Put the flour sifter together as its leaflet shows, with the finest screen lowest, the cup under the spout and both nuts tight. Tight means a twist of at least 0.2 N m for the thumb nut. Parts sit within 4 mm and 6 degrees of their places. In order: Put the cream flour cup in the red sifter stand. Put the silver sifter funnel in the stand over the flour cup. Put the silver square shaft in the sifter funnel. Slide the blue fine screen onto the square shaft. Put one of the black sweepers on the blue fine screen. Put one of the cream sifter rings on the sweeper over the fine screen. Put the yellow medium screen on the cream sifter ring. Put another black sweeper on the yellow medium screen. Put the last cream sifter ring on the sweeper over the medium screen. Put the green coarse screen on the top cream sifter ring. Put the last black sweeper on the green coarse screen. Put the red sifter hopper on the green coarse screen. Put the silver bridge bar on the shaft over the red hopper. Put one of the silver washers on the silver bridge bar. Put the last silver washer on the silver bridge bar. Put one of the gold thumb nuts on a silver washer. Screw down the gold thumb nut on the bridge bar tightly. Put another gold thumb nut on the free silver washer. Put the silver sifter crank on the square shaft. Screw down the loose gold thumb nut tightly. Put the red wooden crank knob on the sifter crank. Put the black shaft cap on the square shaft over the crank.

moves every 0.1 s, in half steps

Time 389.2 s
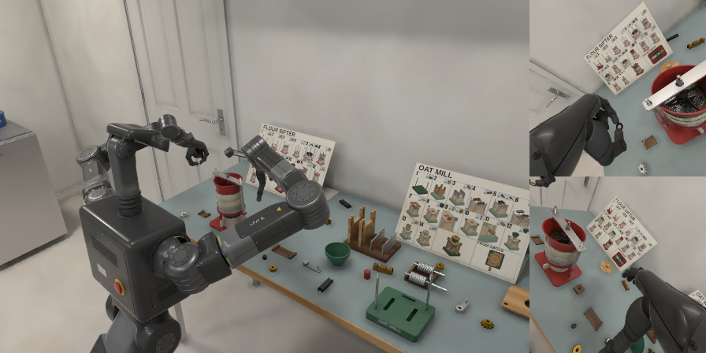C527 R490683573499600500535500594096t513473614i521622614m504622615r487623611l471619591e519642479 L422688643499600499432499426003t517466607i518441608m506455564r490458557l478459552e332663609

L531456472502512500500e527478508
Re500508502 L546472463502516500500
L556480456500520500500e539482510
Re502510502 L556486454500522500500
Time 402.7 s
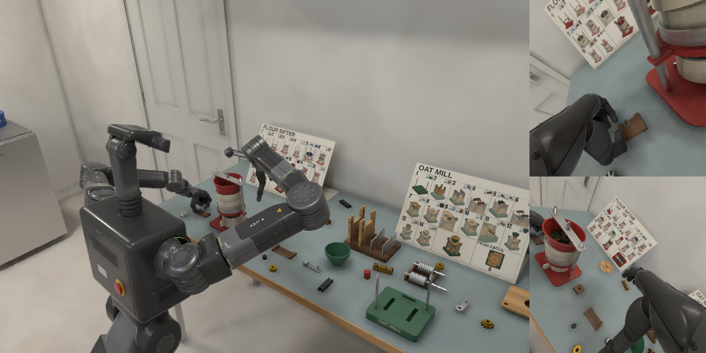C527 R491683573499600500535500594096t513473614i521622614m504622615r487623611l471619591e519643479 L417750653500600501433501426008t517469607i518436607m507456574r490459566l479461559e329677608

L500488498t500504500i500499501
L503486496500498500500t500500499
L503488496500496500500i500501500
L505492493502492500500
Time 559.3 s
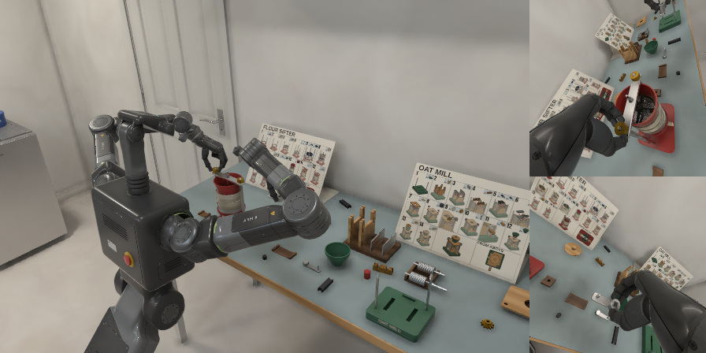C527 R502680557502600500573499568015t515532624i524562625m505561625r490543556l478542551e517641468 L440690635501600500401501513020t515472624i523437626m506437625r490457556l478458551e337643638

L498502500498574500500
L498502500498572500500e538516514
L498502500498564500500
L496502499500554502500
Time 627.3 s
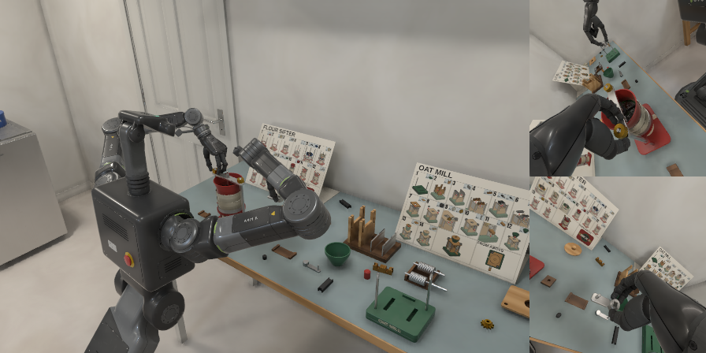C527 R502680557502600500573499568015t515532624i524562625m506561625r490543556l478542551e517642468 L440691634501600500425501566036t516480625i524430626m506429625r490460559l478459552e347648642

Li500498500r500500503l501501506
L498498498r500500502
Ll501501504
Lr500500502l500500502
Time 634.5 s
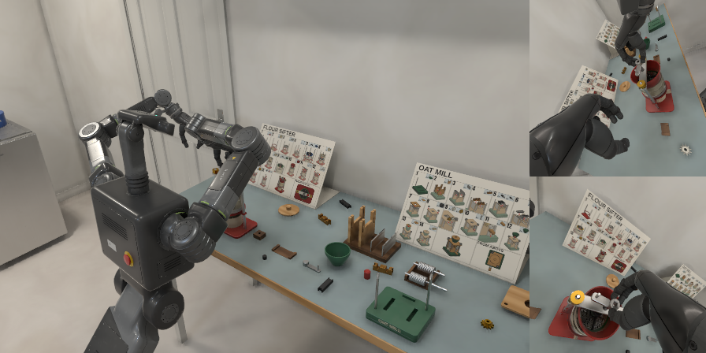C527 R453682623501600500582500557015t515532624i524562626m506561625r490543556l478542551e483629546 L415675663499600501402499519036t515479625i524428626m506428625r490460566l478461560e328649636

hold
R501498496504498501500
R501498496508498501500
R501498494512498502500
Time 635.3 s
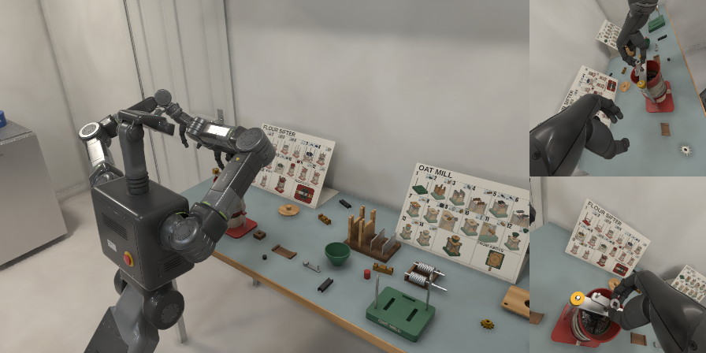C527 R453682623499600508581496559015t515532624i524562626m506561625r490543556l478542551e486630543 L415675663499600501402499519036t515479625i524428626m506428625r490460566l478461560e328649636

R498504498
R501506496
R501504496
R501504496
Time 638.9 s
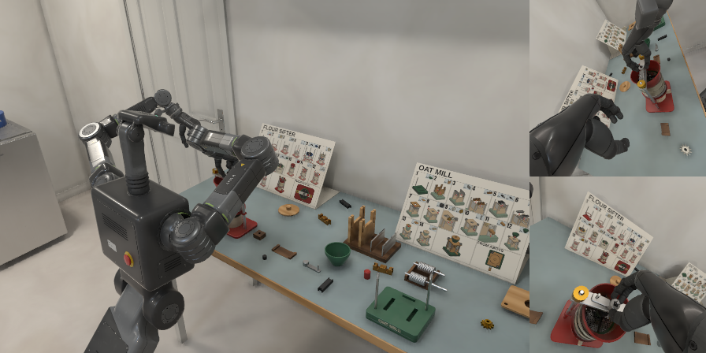C527 R453689623500600508581495558016t514532624i524563625m505562625r490543555l478542551e489638546 L415675663499600501402499519036t515479625i524428626m506428625r490460566l479461560e328650636

Rt500497500i500503500m500503500
Rt500493500i500506500m500507500r500498504l500499503
Rr500497506l501498505
Rt501495501i500504501m501505501r500497507l501498507
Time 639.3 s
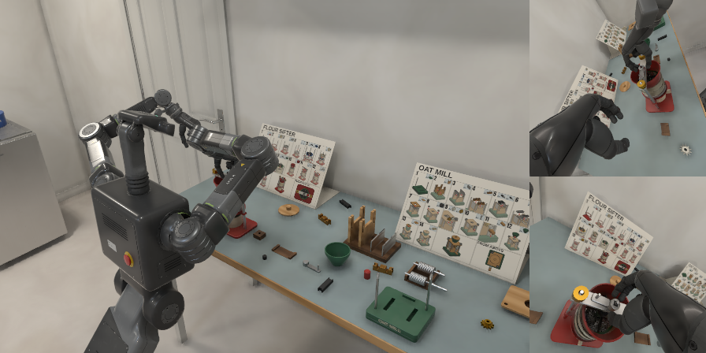C527 R453689623500600508581495558028t514526624i524569625m506569625r490541560l479540554e489638546 L415675663499600501402499519036t515479625i524428626m506428625r490460566l479461560e328650636

Rr500499506
Rt501498500r500500504l500499504
Rr500500503
Rt500499500
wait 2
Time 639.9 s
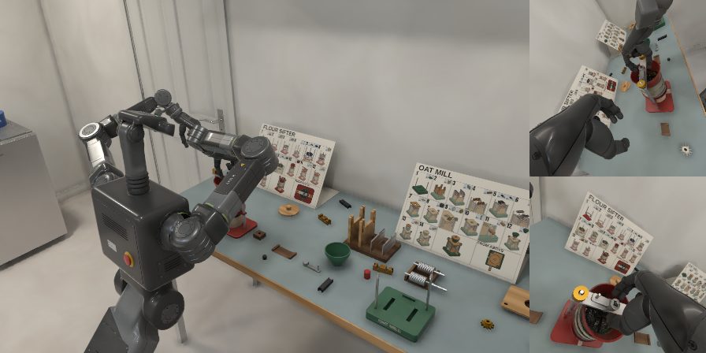C527 R453689623500600508581495558032t515523624i524570626m506570625r490540566l479539559e489638546 L415675663499600501402499519036t515479625i524428626m506428625r490460566l479461560e328650636

R500486498t500498500i500503500m500502500
R498474498
R499454496i500502500
R503444492
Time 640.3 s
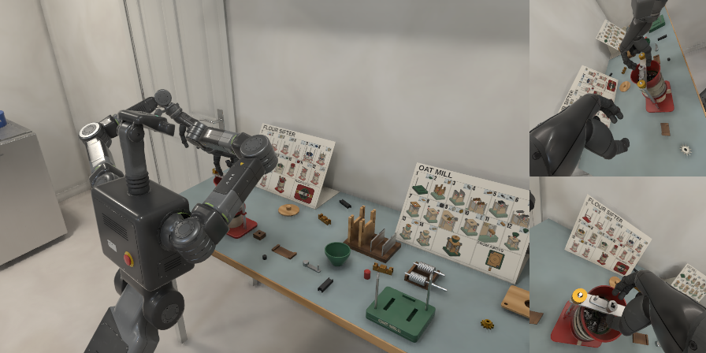C527 R453685623500600508581495558036t515521624i524572626m506572626r490540566l479539559e488636546 L415675663499600501402499519036t515479625i524428626m506428625r490460566l479461560e328650636

R517446482500498498500
R531458470498496498500
R547476457496492497500
R561490447496490497500
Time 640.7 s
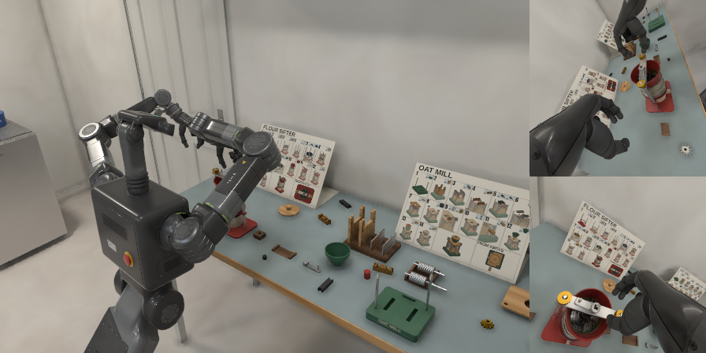C527 R459676618501600507579495560036t515521624i524572626m506572626r490540566l479539559e493632539 L415675663499600501402499519036t515479625i524428626m506428625r490460566l479461560e328650636

R566498442497490495500
R566498442495490495500
R564498441495490495500
R564498441495492495500
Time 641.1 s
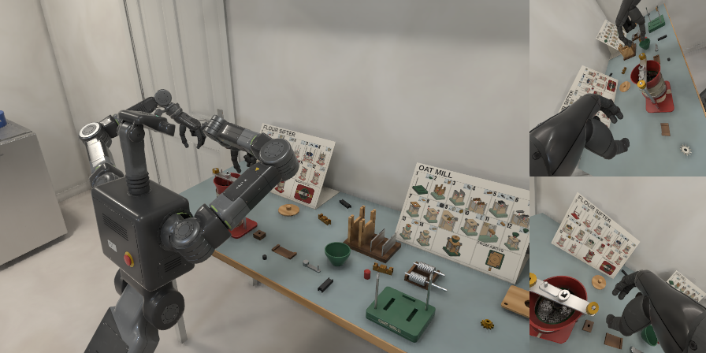C527 R473676606504600504575494566036t515521624i524572626m506572626r490540566l479539559e504633526 L415675663499600501402499519036t515479625i524428626m506428625r490460566l479461560e328650636

R564500443495492495500
R564502443494492497500
R563510445496494497500
R565518448
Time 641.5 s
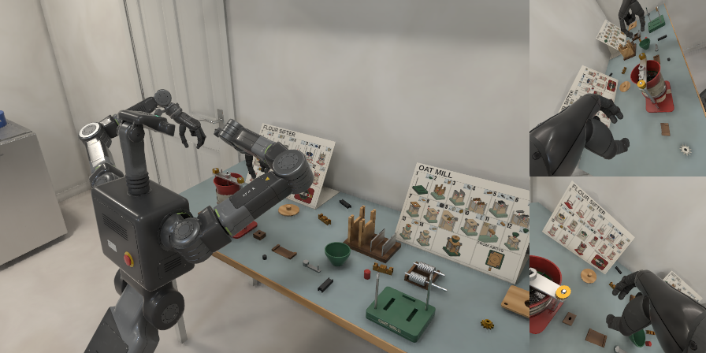C527 R487677595507600501571494571036t515521624i524572626m506572626r490540566l479539559e513636512 L415675663499600501402499519036t515479625i524428626m506428625r490460566l479461560e328650636

R565524448
R565526448
R565526448
R565526450
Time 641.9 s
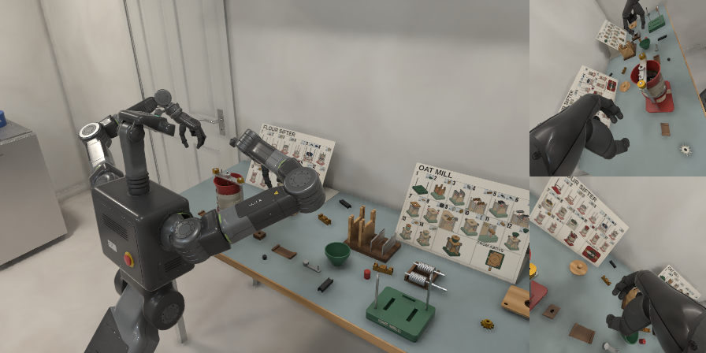C527 R501683585507600501571494571036t515521624i524572626m506572626r490540566l479539559e519643497 L415675663499600501402499519036t515479625i524428626m506428625r490460566l479461560e327650636

R565526450
R565528450
R565528450
R565528450
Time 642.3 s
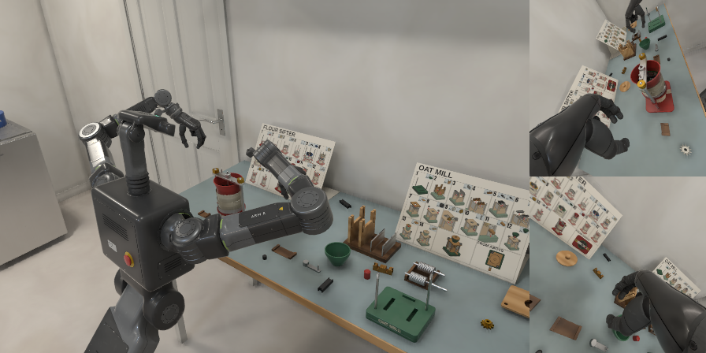C527 R514689575507600501571494571036t515521624i524572626m506572626r490540566l479539559e522651483 L415675663499600501402499519036t515479625i524428626m506428625r490460566l479461560e327650636

R566526452e497524433
R566526452 Le498496498
R564526451
R565524450
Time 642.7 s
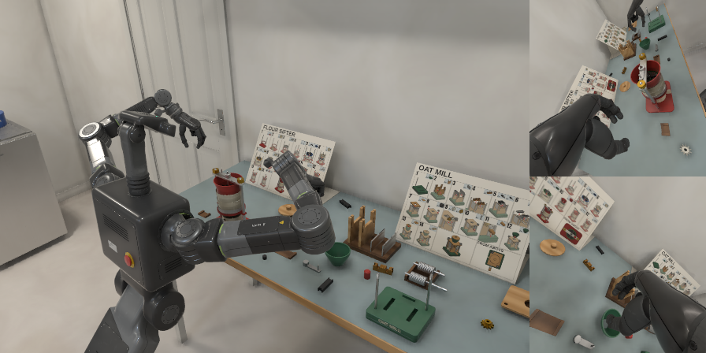C527 R528694566507600501571494571036t515521624i524572626m506572626r490540566l479539559e521655469 L415674663499600501402499519036t515479625i524428626m506428625r490460566l479461560e327649636

R565530448
R564526451
R564526451
R565528450
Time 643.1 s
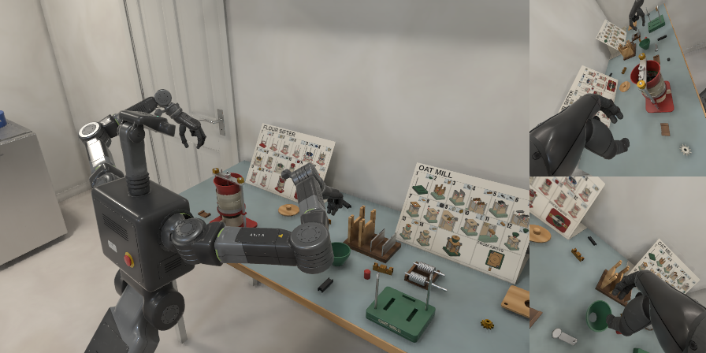C527 R542701556507600501571494571036t515521624i524572626m506572626r490540566l479539559e519661459 L415675662499600501402499519036t515479625i524428626m506428625r490460566l479461560e327649636

R565526450
R562526451
R565526450
R562530451
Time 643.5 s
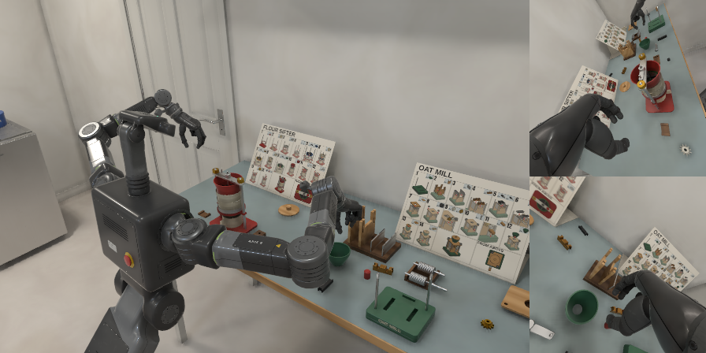C527 R556707546507600501571494571036t515521624i524572626m506572626r490540566l479539559e516665452 L415675662499600501402499519036t515479625i524428626m506428625r490460566l479461560e327649636

R558536456
R551546461
R544558464
R537566469
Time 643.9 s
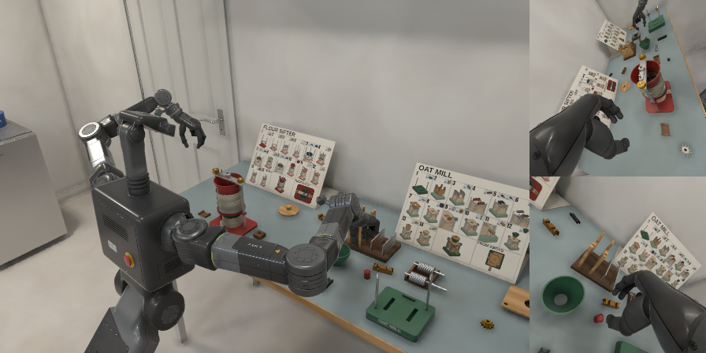C527 R568717538507600501571494571036t515521624i524572626m506572626r490540566l479539559e515668448 L415675662499600501402499519036t515479625i524428626m506428625r490460566l479461560e327649636

R526570476
R517568484e502506502
R509562491
R502550498
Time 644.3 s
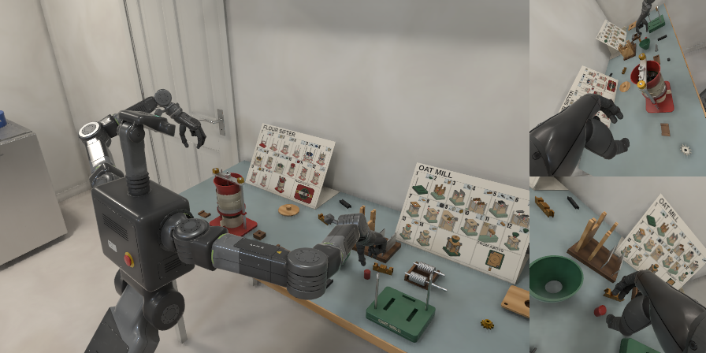C527 R572731534507600501571494571036t515521624i524572626m506572626r490540566l479539559e515670448 L415674662499600501402499519036t515479625i524428626m506428625r490460566l479461560e327649636

R498536500
R498520500
R498508500
hold
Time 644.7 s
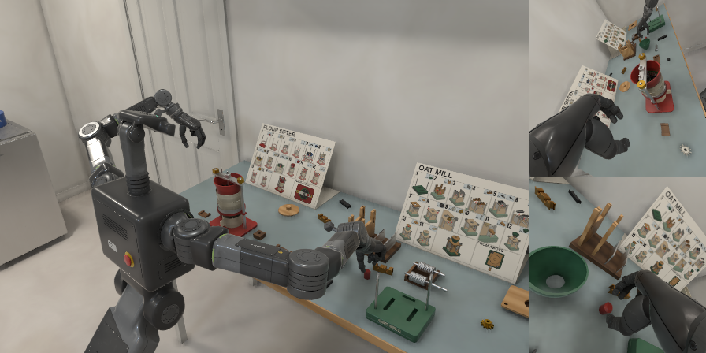C527 R572737534507600501571494571036t515521624i524572626m506572626r490540566l479539559e515671449 L415675662499600501402499519036t515479625i524428626m506428625r490460566l479461560e327649636

hold
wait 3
R498498502
hold
hold
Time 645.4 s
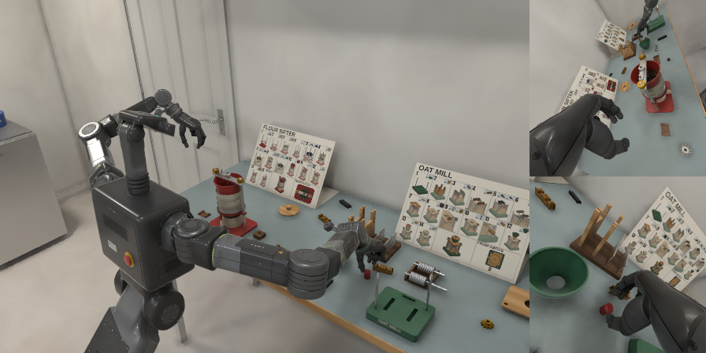C527 R572737535507600501571494571036t515521624i524572626m506572626r490540566l479539559e515671449 L415675662499600501402499519036t515479625i524428626m506428625r490460566l479461560e327649636

hold
R500504500
R500510500
R498518500
R498522500
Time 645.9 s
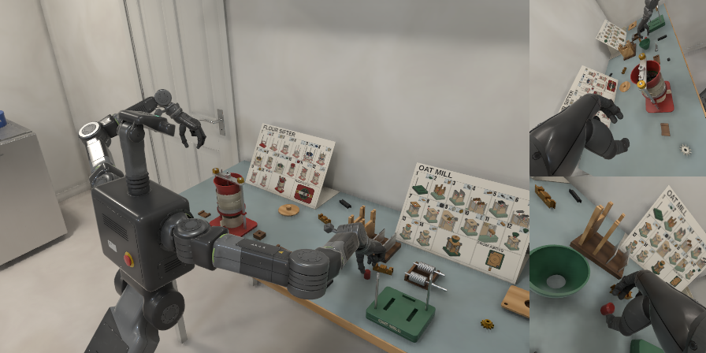C527 R572739535507600501571494571036t515521624i524572626m506572626r490540566l479539559e515671450 L415675662499600501402499519036t515479625i524428626m506428625r490460566l479461560e327649636

R498524500
R500520500
R500514498
R500508498
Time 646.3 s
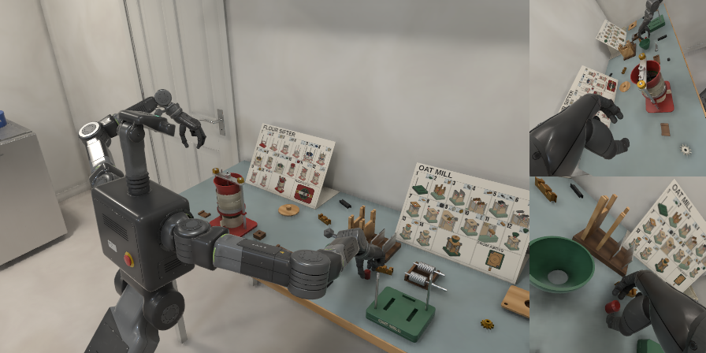C527 R572744535507600501571494571036t515521624i524572626m506572626r490540566l479539559e516672451 L415675662499600501402499519036t515479625i524428626m506428625r490460566l479461560e327649636

hold
R498500500
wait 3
R498498498
hold
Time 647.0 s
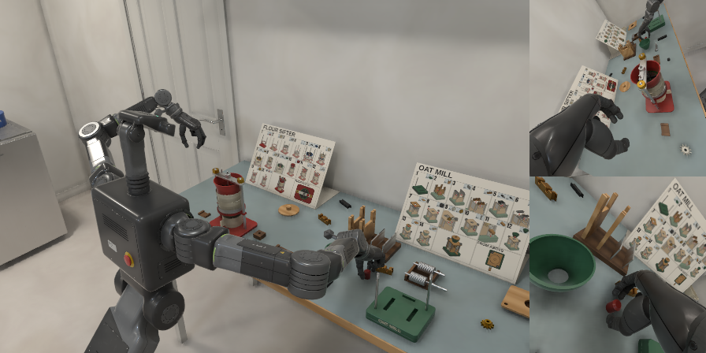C527 R572744535507600501571494571036t515521624i524572626m506572626r490540566l479539559e516673451 L415675662499600501402499519036t515479625i524428626m506428625r490460566l479461560e327649636

R496500497
hold
R498500498
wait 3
Rt500506500i500494500m500494500
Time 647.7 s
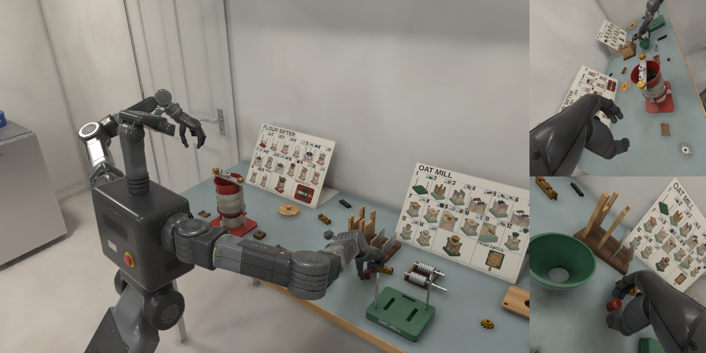C527 R572745534507600501571494571036t515521624i524572626m506572626r490540566l479539559e516673451 L415675662499600501402499519036t515479625i524428626m506428625r490460566l479461560e327649636

hold
Ri500494500
Rt500504500i500494500m500494500
Rt500504500i500494500m500494500
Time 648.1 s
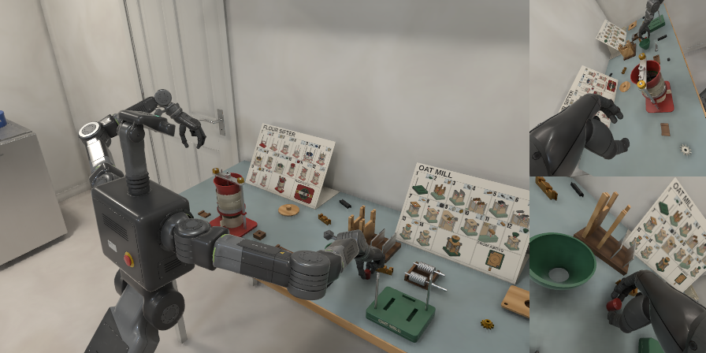C527 R572745534507600501571494571022t515528624i524564626m506565626r490540566l479539559e516673451 L415675662499600501402499519036t515479625i524428626m506428625r490460566l479461560e327649636

Rt500504500i500494500m500494500
Rt500504500i500493500m500494500
Rt500499500i500493500m500499500
Rt500504499i499498499m500498499
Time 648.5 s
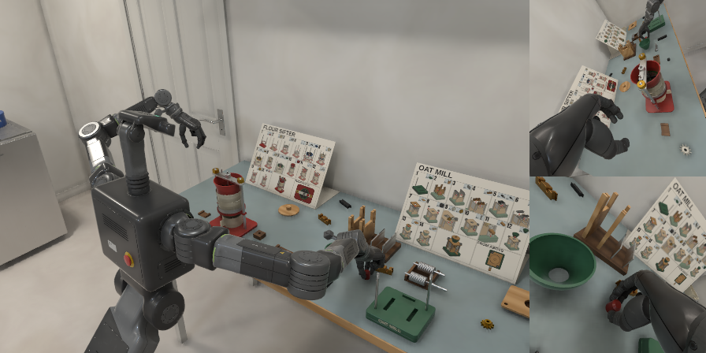C527 R572745534507600501571494571016t515528625i525558627m507560626r490540566l479539559e516673451 L415675662499600501402499519036t515479625i524428626m506428625r490460566l479461560e327649636

Rt501510497i499498498m500497498r500501498l500501498
Rt502514497i499498498m499495498r500500497
Rt501510498m500497499l501500497
Ri499495499m500495498r500500497l501500497
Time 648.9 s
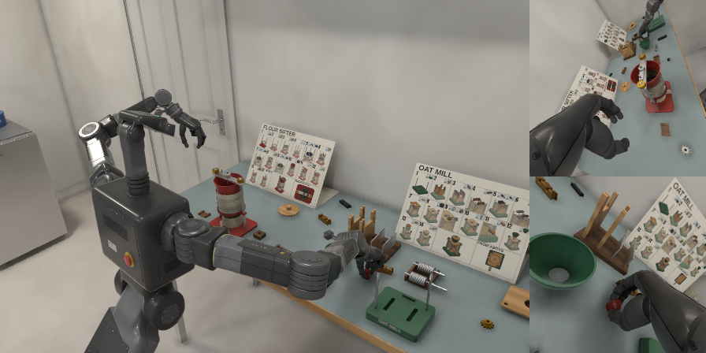C527 R572745534507600501571494571015t515531624i524560626m506561626r490540563l479539557e516673451 L415675662499600501402499519036t515479625i524428626m506428625r490460566l479461560e327649636

R498496500r500500497
R498486500i499494498l500500498
R500474500t501510497r500500497l500500498
R500456500l500500498
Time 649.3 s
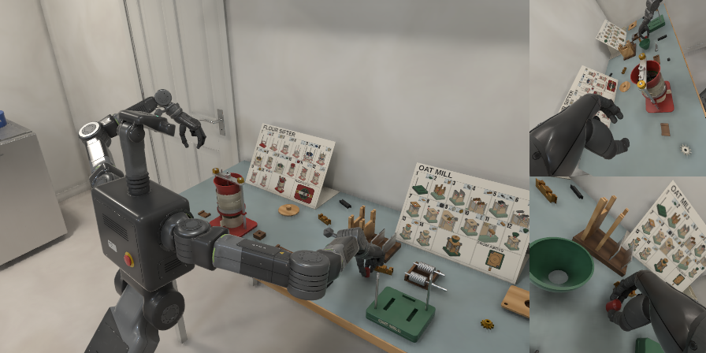C527 R572742534507600501571494571014t515530625i524559625m507560625r490540560l479539554e515672450 L415675662499600501402499519036t515479625i524428626m506428625r490460566l479461560e327649636

R500442500m499495498r500501497l500500498
R498428500l500501498
R494424501
R482426511t501511497r499501499
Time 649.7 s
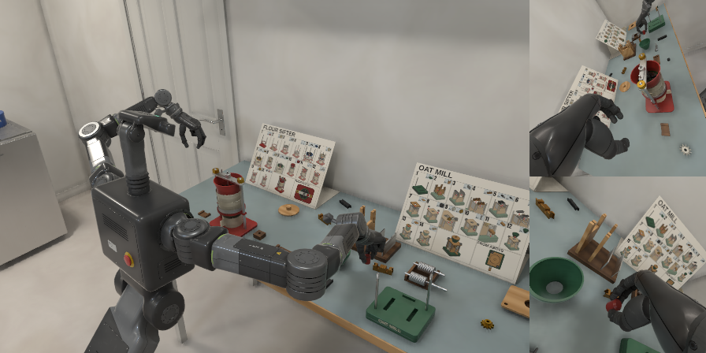C527 R571727535507600501571494570014t515531624i524559625m506560625r490541557l479540552e514670448 L415675662499600501402499519036t515479625i524428626m506428625r490460566l479461560e327649636

R468436521l500501499
R455442529
R446446532i498494498m500494498r500501499l499501499
R442448533e505482509
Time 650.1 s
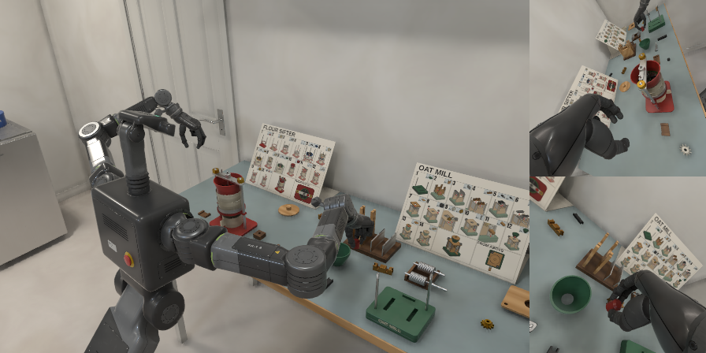C527 R561715541507600501571494570014t515531624i524559625m506560625r490542556l478541551e514668448 L415675662499600501402499519036t515479625i524428626m506428625r490460566l479461560e327649636

R444450536t501512497r500501499
R444448536
R446452534
R446450536
